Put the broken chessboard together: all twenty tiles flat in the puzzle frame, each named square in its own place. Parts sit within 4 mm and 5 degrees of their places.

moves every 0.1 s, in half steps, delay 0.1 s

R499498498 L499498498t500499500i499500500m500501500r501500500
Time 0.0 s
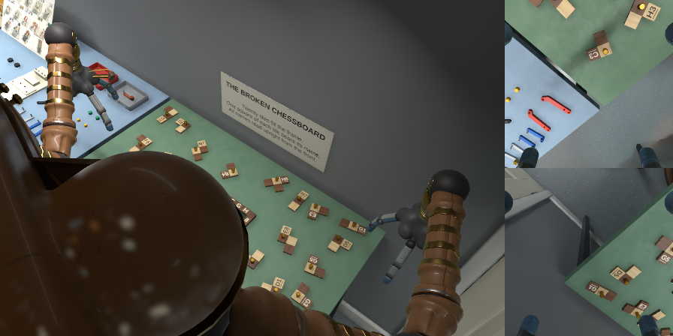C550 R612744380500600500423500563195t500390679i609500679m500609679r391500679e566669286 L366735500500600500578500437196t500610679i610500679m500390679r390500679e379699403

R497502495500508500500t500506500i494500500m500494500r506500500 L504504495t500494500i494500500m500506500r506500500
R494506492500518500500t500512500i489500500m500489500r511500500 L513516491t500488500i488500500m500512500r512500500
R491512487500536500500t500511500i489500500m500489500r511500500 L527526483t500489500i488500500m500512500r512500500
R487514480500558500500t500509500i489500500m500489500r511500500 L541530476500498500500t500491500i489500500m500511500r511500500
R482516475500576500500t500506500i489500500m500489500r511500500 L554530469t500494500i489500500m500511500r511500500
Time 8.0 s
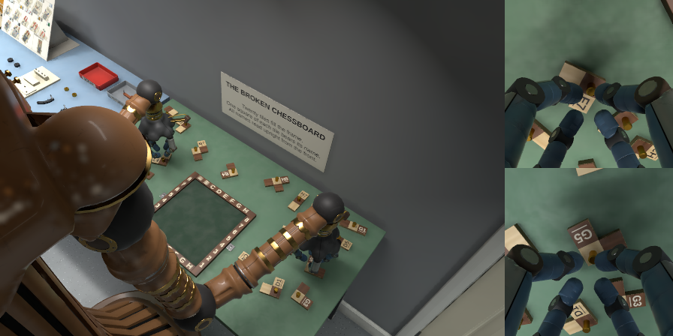C550 R554785394500600500490500400025t500478679i523500679m500522678r477500679e471738336 L421785503500600500585500447026t500523679i522500678m500478679r478500678e363739420

hold
hold
R502516495t500503500i496500500m500497501r504500500 L498518496t500496500i497500501m500504500r503500501
R504532491t500505500i495500500m500496501r505500500 L496536493t500495500i496500501m500505500r504500501
R502534492i495500500m500495500r506500500 L496536493t500495500i495500500m500505500r505500500
R500528496t500505500i494500499m500494499r506500499 L497530495t500495500i494500500m500505500r506500500
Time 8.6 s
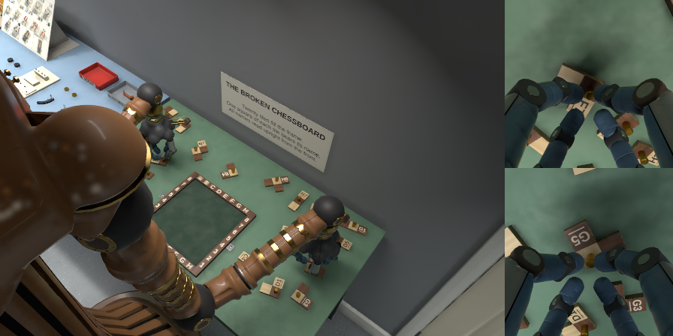C550 R555790392499600500490500400019t500481679i520500679m500520679r480500679e470738335 L420790503500600500585500447018t500519679i520500679m500481679r480500679e362740418

R499524498t500505500i494500499m500494499r506500499 L498524496t500495500i494500500m500505500r506500500
R497520499t500505500i495500500m500495500r506500500 L497520499t500495500i494500500m500506500r506500500
R497512499t500501500i498500500m500498500r502500500 L497514499t500498499i496500499m500501499r507500499
R499506498t500504497i494500496m500494496r507500496 L497508499t500496498i494500497m500506497r505500497
R499504498t500508494i487500491m500487491r513500491 Lt500492495i488500493m500512493r511500493
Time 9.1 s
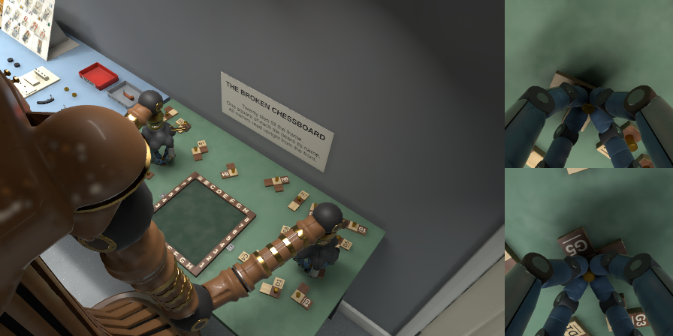C550 R555795392500600500490500400011t500485679i515500680m500516680r485500680e469739336 L420795502500600500585500447011t500515680i515500680m500484680r486500680e362740417

Rt500512493i482500489m500482489r517500489 L500504500t500488493i482500489m500518489r517500489
Rt500511494i483500490m500484490 Lt500487493i482500489m500519489r518500489
Ri484500491 Lt500488493
Lm501517490
hold
R497496499
R497486499
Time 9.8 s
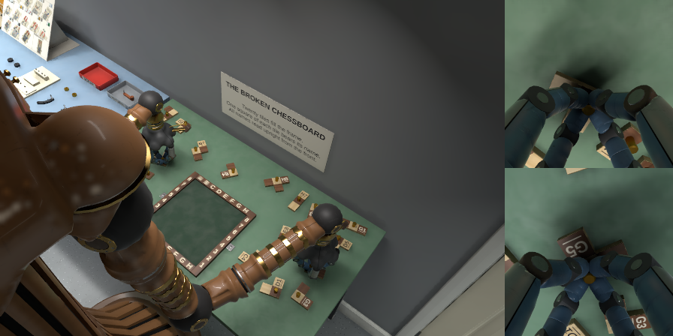C550 R555796392500600500490500400007t500487678i514500678m500514678r487500678e468739336 L420796502500600500585500447007t500513679i513500679m500486679r487500679e362740417

R496474500500498500500
R489464506500488500500
R477460512500476500500
R458462520500456500500
R441470529500438500500
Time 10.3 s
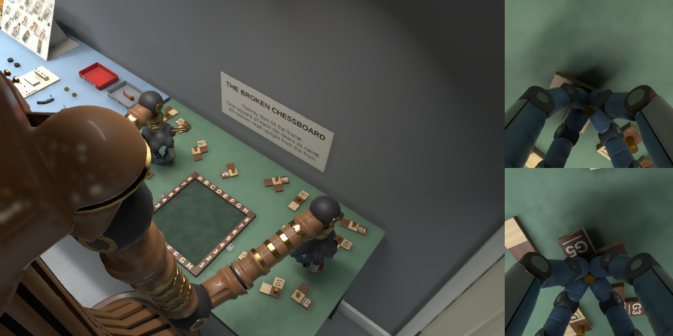C550 R550787395500600501510501400007t500487678i514500678m500514678r487500678e466739336 L420796502500600500585500447007t500513678i513500679m500486679r487500679e362740417

R428482538500422500500
R419490543497412499500
R417496544497410499500
R415498545500408500500
R417498544501408502500
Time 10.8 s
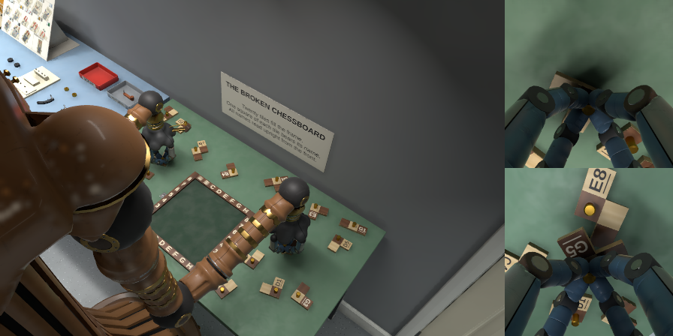C550 R529784407501600500580499440007t500487678i514500678m500514678r487500678e454740338 L420796502500600500585500447007t500513679i513500679m500486679r487500679e362740417

R415500545501408502500
R415500545500408500500
R417500544500408500500
R417498544500408500500
R416498542500410500500
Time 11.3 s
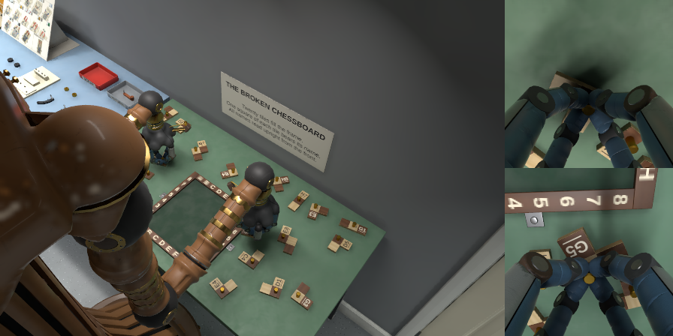C550 R506784420501600500597499525007t500487678i514500678m500514678r487500678e446740338 L420796502500600500585500447007t500513679i513500679m500486679r487500679e362740417

R416498542501410502500e490500503
R419500543501410502500e497500506
R428502538500418500500e505500504
R435506532500430500500e508500502
R453510523501450502500e506500503
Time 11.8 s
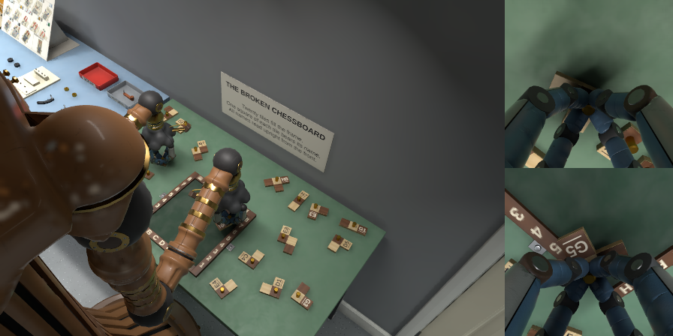C550 R485785431501600500550500587007t500487678i514500678m500514678r487500678e445740338 L420796502500600500585500447007t500513679i513500679m500486679r487500679e362740417

R471514513501468502500e504500503
R487510505501486502500e503500501
R496502500e501498502
hold
hold
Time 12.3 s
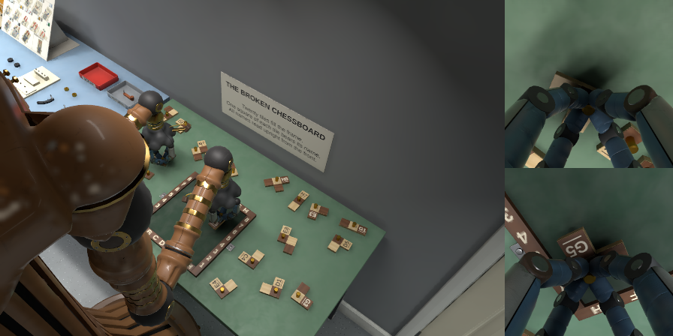C550 R481787433500600500537500593007t500487678i514500678m500514678r487500678e445740338 L420796502500600500585500447007t500513679i513500679m500486679r487500679e362740417

hold
Rt500509495i484501491m501484491r515501491
Li483499490m501518489r517499490
R502500499
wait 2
R499498498500498500500
hold
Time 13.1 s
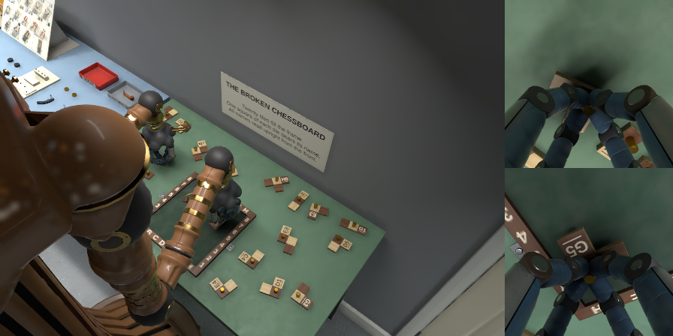C550 R481787433500600500537500593007t500487678i514500678m500514678r487500678e445740339 L420796502500600500585500447007t500513679i513500679m500486679r487500679e362740417

R499506498
R500518496500498500500
R500524496
R499520498
R499514498
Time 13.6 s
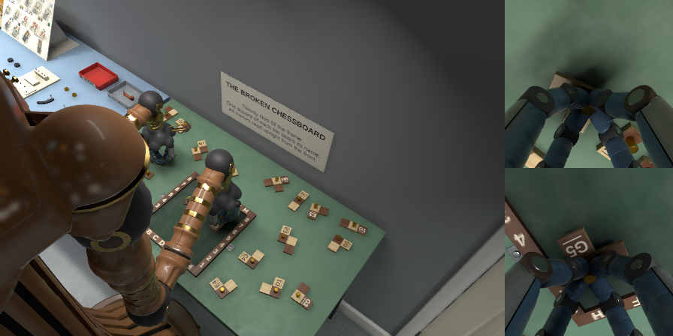C550 R481791433500600500535501594007t500487678i514500678m500514678r487500678e444740338 L420796502500600500585500447007t500513679i513500679m500486679r487500679e362740417

R499512498
R499510498
R501508497
R502506499
hold
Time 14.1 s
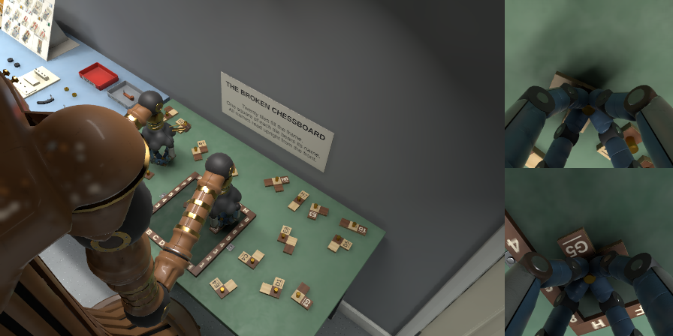C550 R481794433500600500535500594007t500487678i514500678m500514678r487500678e443740338 L420796502500600500585500447007t500513679i513500679m500486679r487500679e362740417

hold
R499500498t500507496i488501493m501488493r512501493 L499490498
Rt500502499i496500498m500496498r504500498 L499476498500502500500
R499498498t500499500i501500500m500501500r499500500 L505462493500512500500
R499496498t500499500i501500500r499500500 L514458484500526500500
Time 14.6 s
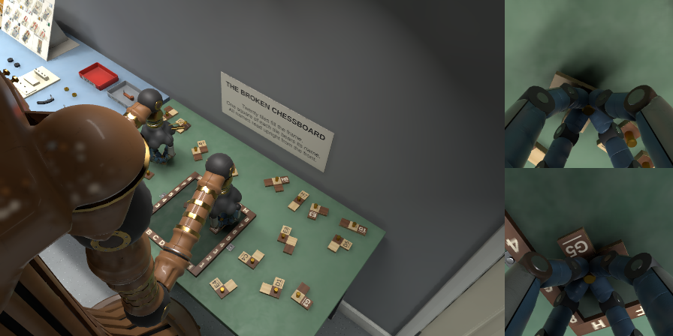C550 R482794433500600500535500594009t500486678i515500678m500515678r486500678e443740338 L421791502500600500582500443007t500513678i513500679m500486679r487500679e362740418

R499496498t500498500i502500500m500502500r498500500 L526462473500550500500
R499492498t500498500i502500500m500502500r498500500 L537470462500570500500
R499482498t500494500i506500500m500506500r494500500 L546480455500586500500
R502470499t500494500i506500500m500506500r493500500 L551490450500596500500
R513466502500504500500 L553496447500602500500
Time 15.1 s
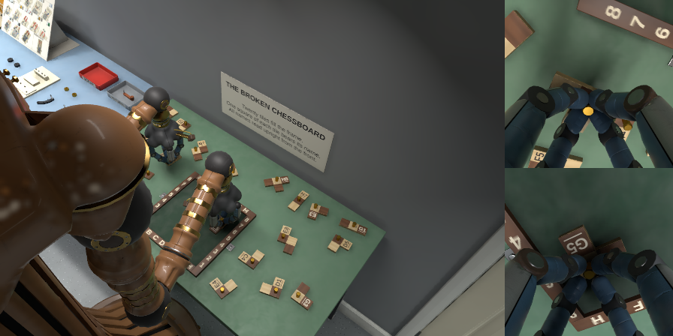C550 R482790433500600500535500594020t500480678i520500678m500520678r481500678e444740338 L431785492500600500527500404007t500513678i513500679m500486679r487500679e363740417

R527468508500510500500r497500501 L553498447500602500500
R550474517500518500500 L553498447500602500500
R569480524500526500500t500499501 L554498449500602500500
R587488531500534500500 L554500449500602500500
R598496536501538502500 L553500447500602500500i484498491m502518489
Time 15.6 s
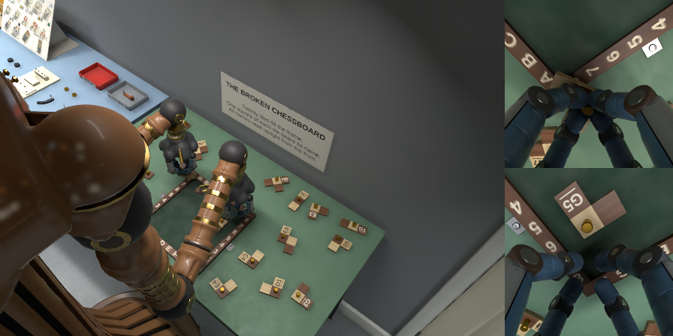C550 R497784439501600499554500584026t500477679i522500678m500522678r477500679e463739344 L446785477500600500434500425007t500513678i513500679m500486679r487500679e365739417

R601498537501538502500 L552498445500602500500
R601498537502538499500 L552498448500602500500
R599498538502538499500 L550498449500600500500
R601498537503540501500e581466538 L550498449497600499500
R602502539503540501500 L552498448497602499500
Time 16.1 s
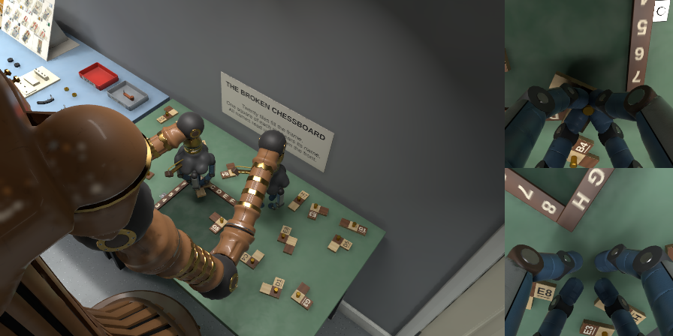C550 R525785450500600499581501559026t500477679i522500678m500523678r477500679e488731354 L461785463500600500401500513007t500513678i514500679m500486679r487500679e369739419

R599506538502538499500 L552500448500600500500
R588508535504534498500 L546502451500592500500
R576510528504530498500 L538504460499578498500
R553514519502522499500 L525508471499556498500
R533514512501512497500 L514512484499534498500
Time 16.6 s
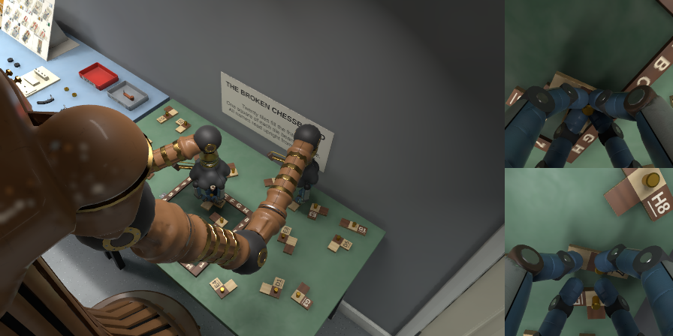C550 R548788458499600499595501532026t500477679i522500678m500523678r477500679e502721366 L473786451499600500440499580007t500513678i514500679m500486679r487500679e375737424

R514508504503506496500 L505508493499516498500
hold
hold
R497500499 L497500499
R497502499t500504500i498500501m500498501r503500500 L497502499
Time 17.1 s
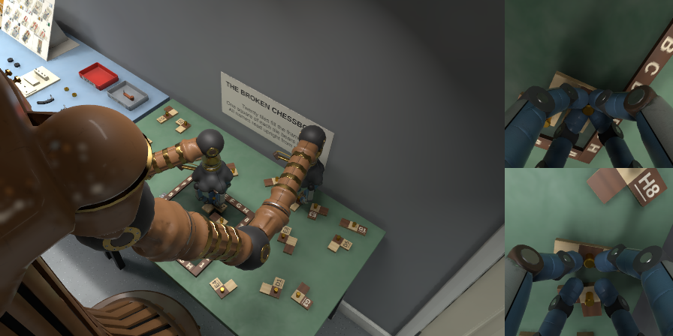C550 R551789459500600500596500529026t500477679i522500678m500523678r477500679e502721366 L474787450500600500446500584007t500513678i514500679m500486679r487500679e375737424

R497512499t500506500i496500501m500496501r505500500 L498512501
R497524499500502500500i495500500r505500500 L498520501
R498526501t500506500i494500500m500494500r506500500 L497522499
R498522501t500506499i494500499m500494499r506500499 L497516499
R497512499t500506500i494500500m500494500r506500500 L496514497
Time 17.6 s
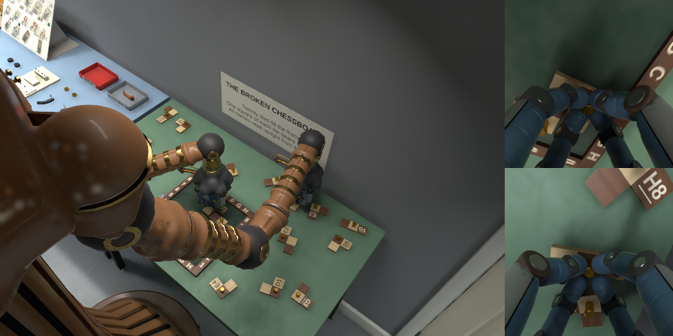C550 R551795459500600500596500528012t500485679i517500679m500517680r484500679e501721367 L474792450499600500445500584007t500513678i514500679m500486679r487500679e374738423

R496506497t500501499i494500499m500498499r506500499 L498512496
R497502499t500503498i495500497m500494496r505500497 L498508496
Rt500508494i488500492m500487492r511500492 L498506496
R497502499t500512493i483500489m500481489r517500489 L497504499
Rt500512493i483500489
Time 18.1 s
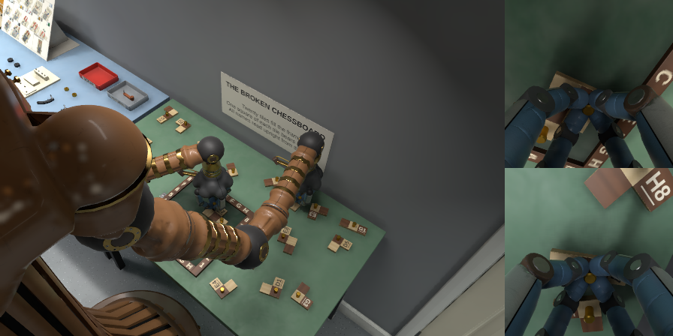C550 R551796459500600500596500528007t500488678i514500678m500515678r487499678e501721367 L474794450500600500445500584007t500513678i513500679m500486679r487500679e374738423

Rr516501490
Ri484501490
hold
hold
R497498499
R496498500
Lm501519489r516499490
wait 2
R497486499 L497502499t500494497i492499496m500510495r508500496
R497474499 L497500499t500499500i499500500m500501500r501500500
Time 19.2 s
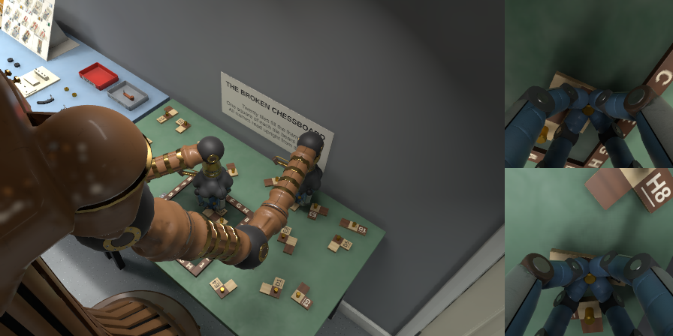C550 R550796459500600500596500528007t500488678i514500678m500515678r487499678e501721367 L474794450500600500445500584007t500513678i513500679m500486679r487500679e374738423

R499462498 Lt500501500i501500500m500499500r499500500
R499456498e514490501 L497500499t500502500i502500500m500498500r498500500
R498462501 L497498499t500502499i502500499m500498499r498500499
R497472499 L497494499t500503500i503500500m500497500r497500500
R497482499 L497482499t500508500i508500500m500492500r492500500
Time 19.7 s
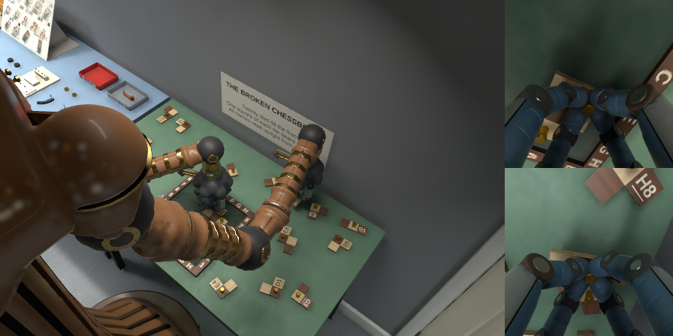C550 R550786459500600500596500528007t500488678i514500678m500515678r487499678e502720366 L474794450500600500445500584013t500516679i516500679m500483679r484500679e374738422

R499488498 L498468501i507500500m500494500r493500500e505498518
R497494499 L503464514500498500500t500505500i505500500r495500500
L510468531500494500500t500501500
L521474557499490498500
R496498497 L528480583500488500500
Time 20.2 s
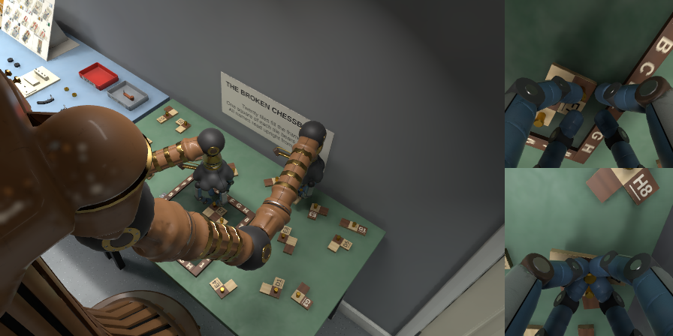C550 R550784459500600500596500528007t500488678i514500678m500515678r487499678e503720366 L476786455500600500443500582026t500523679i523500679m500477679r477500679e378736430

R485498492 L535488604500484500500
R467498486 L539494613499482498500
R443498474 L537496607499480498500
R422496460 L530496591500480500500
R403498450 L520498564502480499500
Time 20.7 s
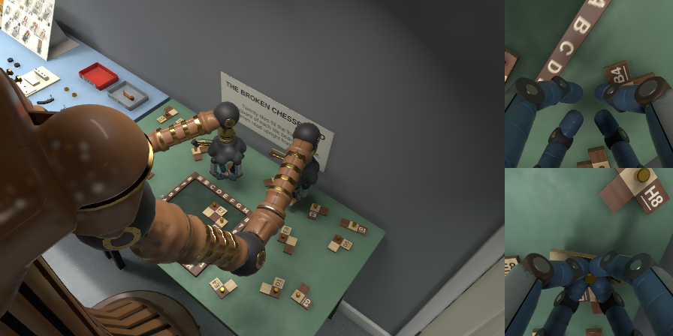C550 R541784455500600501596500528007t500488678i514500678m500515678r487499678e494727359 L486785483499600499430500571026t500523679i523500679m500477679r477500679e391726448

R390500445 L512498539501480497500
R383500442 L505498518501482497500
R384500444 L499498507502482499500
R386500443 L497504499502480499500
R389502444 L498508496502480499500
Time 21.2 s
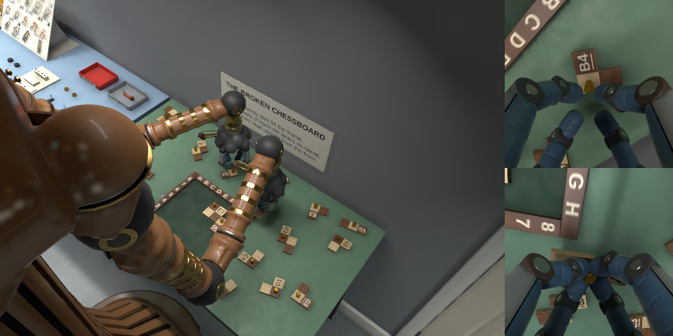C550 R512784440500600501596499528007t500488678i514500678m500515678r487499678e466738345 L489784491500600499418500557026t500523679i523500679m500477679r477500679e393724451

R399504450 L499510498502484499500
R411506456 L498512501500486500500
R436512468 L497514499500490500500
R460516480 L499514498502494499500
R480510488
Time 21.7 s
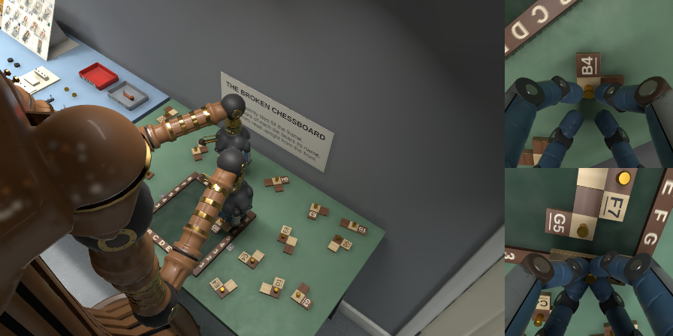C550 R489786429500600501596499528007t500488678i514500678m500515678r487499678e444740337 L489788491500600500411500546026t500523679i523500679m500477679r477500679e393725449

R493502495498500501500 L500502500
hold
hold
R498512496 L499510498t500497500i497500500m500502500r502500500
R498524496 L499524498500498500500t500495500i495500500m500505500r505500500
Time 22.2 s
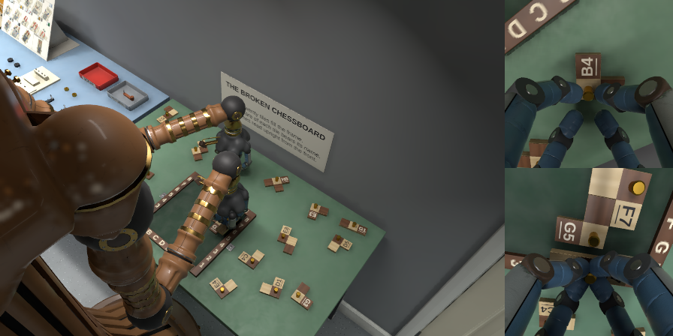C550 R487787428500600500596500528007t500488678i514500678m500515678r487499678e444740336 L489789491500600500411500545026t500523679i523500679m500477679r477500679e393725449

R496524497 L497528499t500495500
R497518499m501483490r516502490 L497522499t500495500i495500500m500505500r505500500
R499514498 L499514498t500495500i495500500m500505500r505500500
R499512498 L499506498t500495500i495500500m500505500r505500500
R499508498 L499502498t500495500i494500500m500505500r505500500
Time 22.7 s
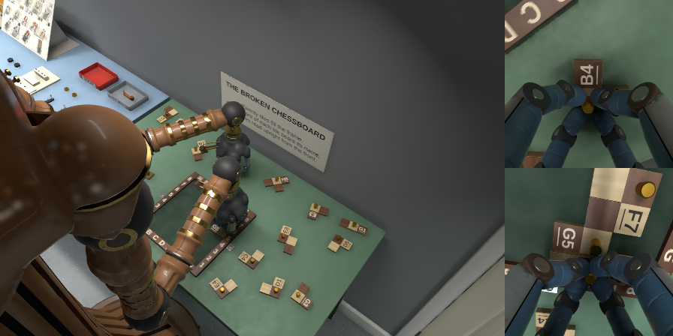C550 R487793428500600500596500528007t500488678i514500678m500515678r487500678e442740335 L489796491500600500410500544012t500515679i516500679m500483679r484500679e394725449

R499506498 Lt500500499i499500500m500501500r506500500
R499504498 Lt500496498i495500497m500506497r505500497
Lt500491494i488500492m500512492r512500492
Lt500487492i481500488m500519488r517500488
Lt500487493
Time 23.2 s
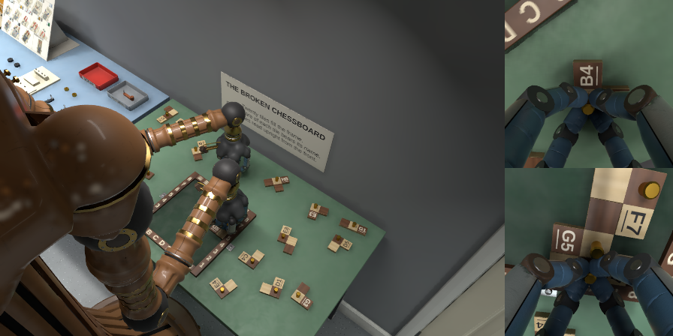C550 R487794428500600500596500528007t500488678i514500678m500514678r487500678e442740335 L489796491500600500410500544008t500513679i514500679m500486679r487500679e394725449

Rt500508496i488501493m501487493r512501493 L499496498
R499500498t500503499i496500498m500496498r504500498 L499486498m500517490
R499498498t500499500i501500500m500501500r499500500 L496476497
Rt500498500i501500500m500501500r499500500 L490464494t500489493
R500498500t500498500i502500500m500502500r498500500 L481458485
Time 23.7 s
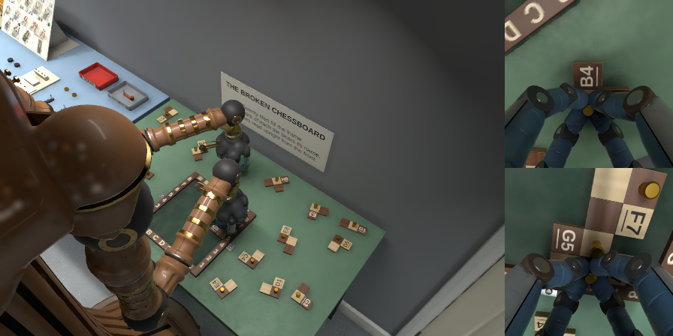C550 R487794428500600500596500528010t500486679i515500679m500516679r485500679e442740335 L488791490500600500410500544007t500512679i514500678m500486678r487500678e393726448

R499496498t500498500i502500500m500502500r498500500 L465462473500490500500
R499492498t500494500i506500500m500506500r494500500 L451472463498476501500
R499480498t500493500i507500500m500507500r493500500 L438482456498456501500
R499468498500498500500t500494500i505500500m500505500 L431490451500438500500
R504466491500492500500m500502500 L428496445500422500500
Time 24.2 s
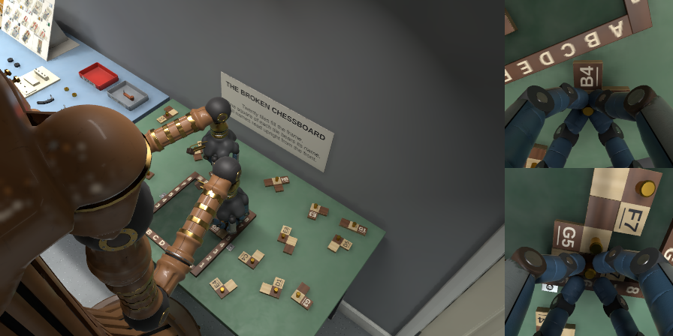C550 R487790428500600500596500529024t500479679i522500678m500523678r479499678e443740336 L475784481501600500401501514007t500512678i514500678m500486678r487500678e381733436

R512468480500484500500 L428500445499412503500
R522474464500472500500e483498498 L429502447499408503500
R531480452500458500500 L429502447498406501500
R539490441500448500500 L428500445498408501500
R543498432499442498500 L428500445499408503500
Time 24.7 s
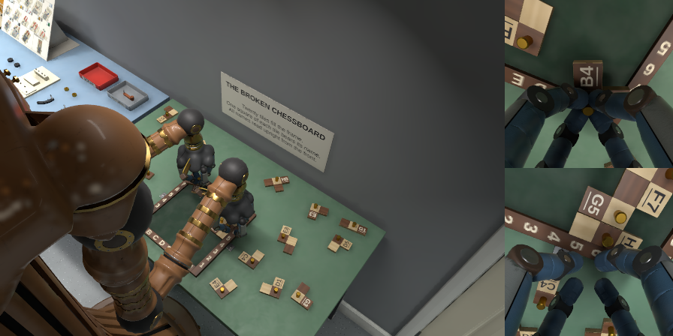C550 R494784417500600501581500558026t500478679i522500679m500523678r477499679e437740333 L455784466501600500425501434007t500512678i514500678m500486678r487500678e367739415

R546504428499440498500 L429500447499408503500
R545508431499442498500 L432500448498412501500
R541510437497446499500 L437504454498420501500
R535512447497454499500 L445506461501430502500
R525516462499466498500 L462512470501448502500
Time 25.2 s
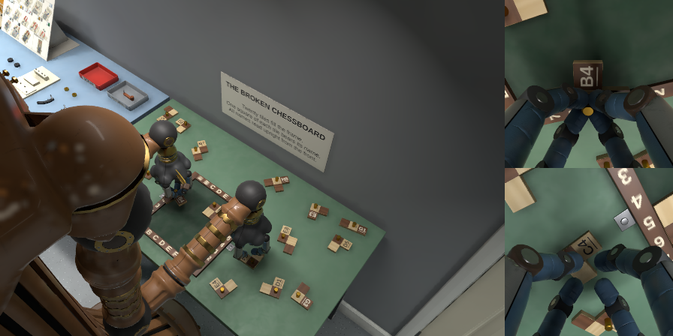C550 R506786400499600501541500591026t500478679i522500679m500523678r477499679e433739329 L437785453501600501496501400007t500512678i514500678m500486678r487500678e353740397

R514516475499478498500 L476514481499468503500
R507508487 L486510491499486503500e500498482
Le504500491
hold
hold
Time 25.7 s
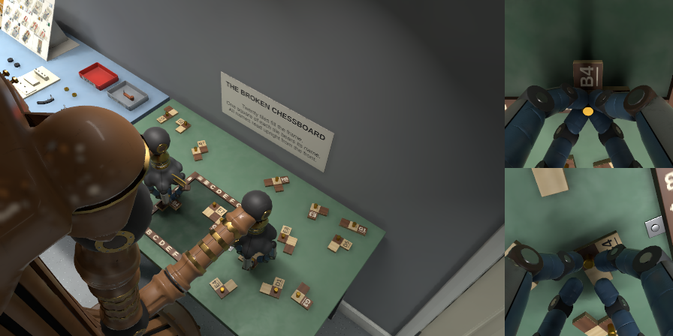C550 R508789396500600500532500595026t500478679i522500679m500523678r477499679e432739328 L434787451500600500511500401007t500512678i514500678m500486678r487500678e352739392

R497512499t500502500i498500500m500498500r502501500 L498510496
R497526499500498500500t500504500i496500500m500496500r504501500 L498522496
R497528499t500504500r504500500 L498524496499502498500
R499522498t500504500i495500500m500496500r505500500 L499518498
R499516498t500504500i495500500m500495500r505500500 L498514501
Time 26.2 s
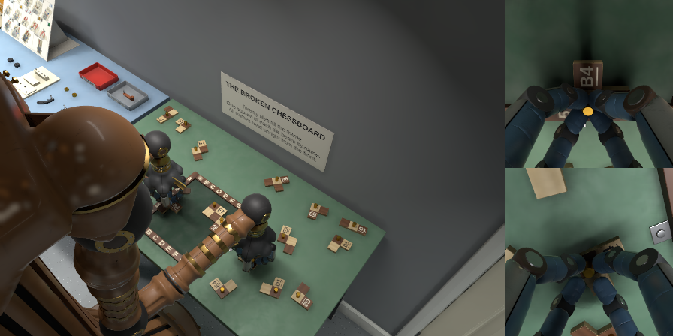C550 R508794396500600500531500595018t500482679i519500679m500519679r481500679e431739328 L434792451500600500509500400007t500512678i514500678m500486678r487500678e351739391

Rt500504500i495500500r505500500 L496512502
R497502499t500504500i495500500m500495500r505500500 L496510500
Ri497500500m500495500r503500500 L498508501
Rt500502499i496500498m500496498r504500498
Rt500506496i489500493m500490493r511500493
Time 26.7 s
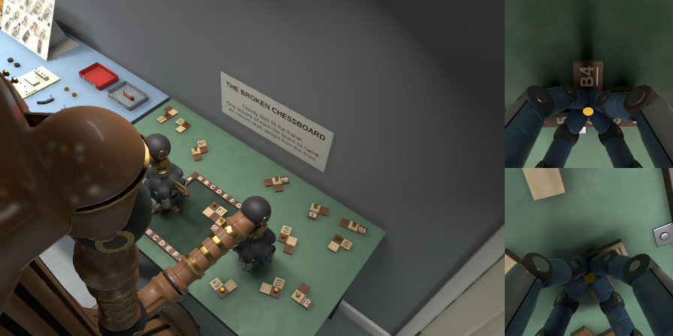C550 R508795396500600500531500595010t500485679i515500680m500515680r485500680e431739328 L434794451500600500509500400007t500512678i514500678m500486678r487500678e351739391

Rt500511493i483501489m500484489r517500489
Rt500511493i483501489m500483489r518500489
R499496498r517500490 Lt500491496i487500493m501513493r513500493
R499486498 Lt500497499i495500498m500505498r504500498
R498476501 L499498498t500501500i501500500m500499500r499500500
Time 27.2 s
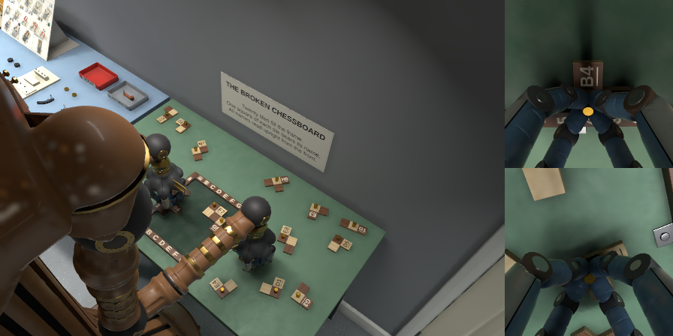C550 R508795396500600500531500595008t500487678i513500678m500514678r487500678e431739328 L434794451500600500509500400007t500512679i514500679m500486679r487500679e351739391

R492464506500496500500 Lt500502500i501500500m500499500r499500500
R484458513500488500500 L497498499t500502499i502500499m500498499r499500499
R471462522500478500500 L497496499t500502499i502500499m500498499r498500499
R461472532500470500500 L499492498t500506500i506500500m500494500r494500500
R452482541500464500500 L499482498t500507500i508500500m500492500r492500500
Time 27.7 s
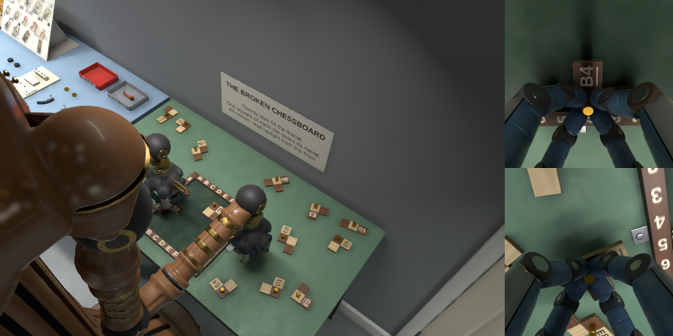C550 R502785401500600500516500599008t500487678i513500678m500514678r487500678e432739328 L434794451500600500509500400015t500517678i517500678m500482678r483500678e351739390

R446490547500460500500 L496470502i505500501m500494501r494500501
R442496549500456500500 L488466507t500503500m500498500
R442498549500456500500 L473468514500498500500
R442498549501458502500 L451474526
R442498549501458502500 L432480538500498500500
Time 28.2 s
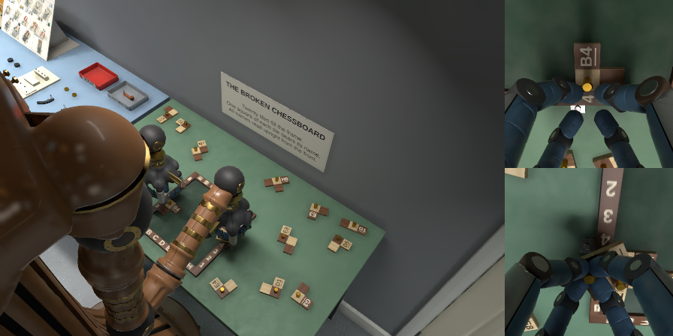C550 R487784415500600500476500597008t500487678i513500678m500514678r487500678e436740328 L428786455501600500510500401026t500523678i523500679m500477678r477500679e350739389

R442498549501456502500 L416488547
R442498549501456502500 L406496552501498502500
R444498548500456500500 L400500555501496502500
R444500548502458499500 L400500555
R444500548503458501500 L401498557501498502500
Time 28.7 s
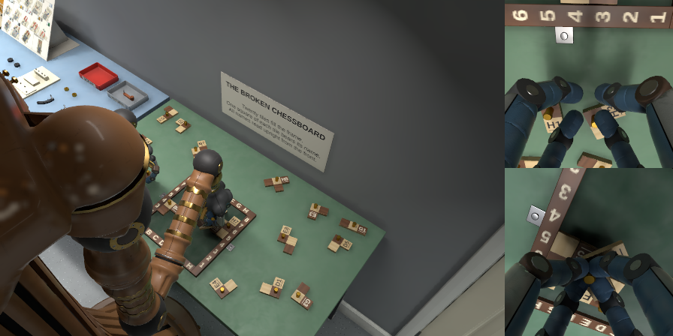C550 R471784429501600499438501579008t500487678i513500678m500514678r487500678e443740333 L403784470501600500512499401026t500523678i522500679m500477678r477500679e347738385

R444498548501456502500 L400500555501496502500
R444498548501456502500 L402504554
R446498547501458502500 L405506555501498502500
R450502542501462502500 L414508550501498502500
R456504537501468502500 L424512540
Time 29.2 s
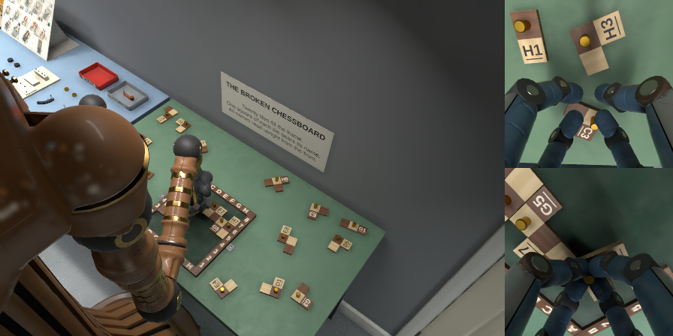C550 R457785443501600499412501548008t500487678i513500678m500514678r487500678e451740343 L376786485501600499515499401026t500523678i522500679m500477678r477500679e348739388

R470510525503476501500 L445514529502498504500
R482512514503486501500i484500491r516501490 L466514518
R491508505501494502500 L485508506
R497502499501498502500
hold
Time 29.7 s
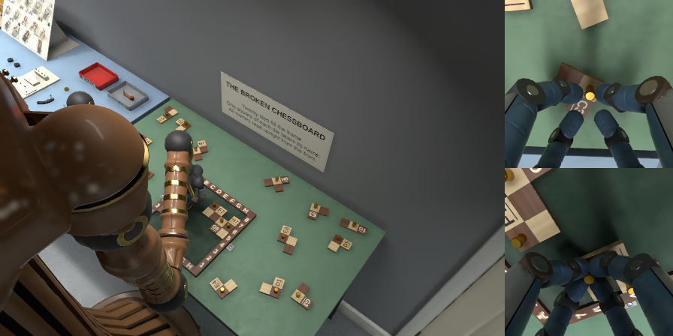C550 R452787448500600499407501536007t500487678i513500678m500514678r487500678e453739346 L368789490500600500515500401026t500523678i522500679m500477678r477500679e349739390

hold
R501498497
hold
R503498496
hold
R503498496
hold
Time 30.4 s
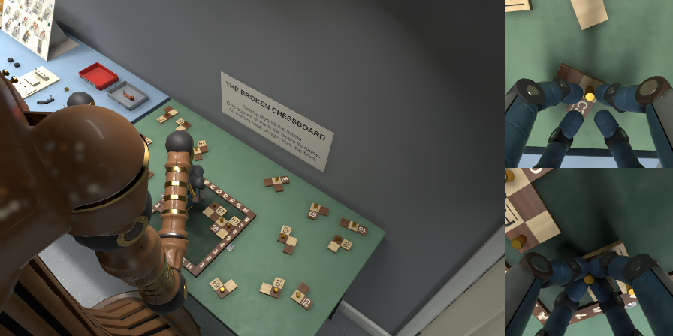C550 R452787447500600500407500536007t500487678i513500678m500514678r487500678e453739346 L368789490500600500515500401026t500523678i522500679m500477678r477500679e349739390

hold
hold
R501512497500498500500 L498512496t500496501i495500500m500504501r505500500
R501524497500496500500 L498524496500498500500
R499524498 L500526496t500495500i494500500m500505500r506500500
